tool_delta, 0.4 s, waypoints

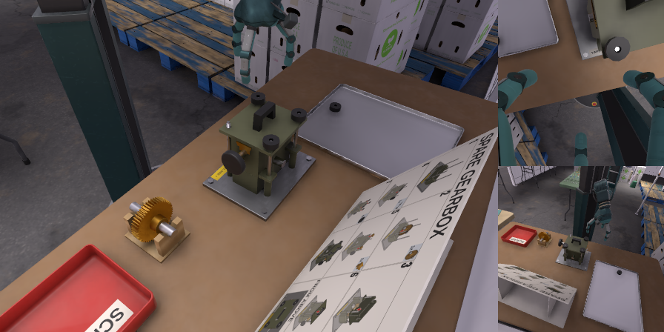R 21 371 702, 0 100 1, -99 0 -16, 120, tips 0 -70 153, 59 34 153, -59 34 153. Base. Camera 571, 1 70 71, 100 -1 0

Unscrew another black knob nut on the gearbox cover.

R527504499500501529472t500510500i484490500m515491500 B500500500
